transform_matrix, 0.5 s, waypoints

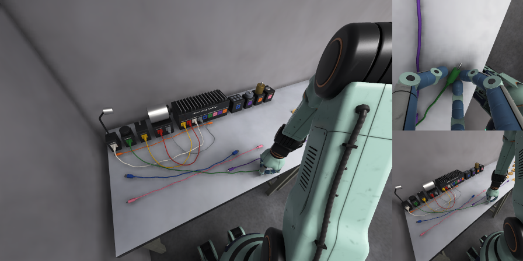R 244 -243 17, 0 0 -100, -97 26 0, 18, tips 0 -26 147, 10 6 147, -10 6 147. Base. Camera 47 181 681, 62 -24 -75, -37 -93 0
matrix: -0.261 -0.965 0.003 0.244 -0.965 0.261 0.002 -0.243 -0.003 -0.002 -1.000 0.017; gripper: 0.018; thumb: 0.000 -0.026 0.147; index: 0.010 0.006 0.147; middle: -0.010 0.006 0.147
base: 0.000 0.000 0.000

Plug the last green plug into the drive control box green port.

matrix: -0.261 -0.965 0.003 0.245 -0.965 0.262 0.002 -0.243 -0.002 -0.002 -1.000 0.017; gripper: 0.014; thumb: 0.000 -0.021 0.148; index: 0.010 0.006 0.146
